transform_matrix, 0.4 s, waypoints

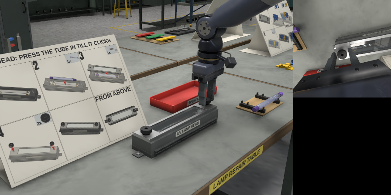R 433 -278 923, 0 0 -100, 58 81 0, 40. Base. Camera 548 700 1316, 7 -93 -37, -100 -7 0
matrix: -0.815 0.580 -0.001 0.433 0.580 0.815 -0.002 -0.278 -0.001 -0.002 -1.000 0.923; gripper: 0.040
base: 0.000 0.000 0.000

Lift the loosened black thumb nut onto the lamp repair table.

matrix: -0.092 0.996 -0.004 0.433 0.996 0.092 -0.001 -0.278 0.000 -0.004 -1.000 0.923
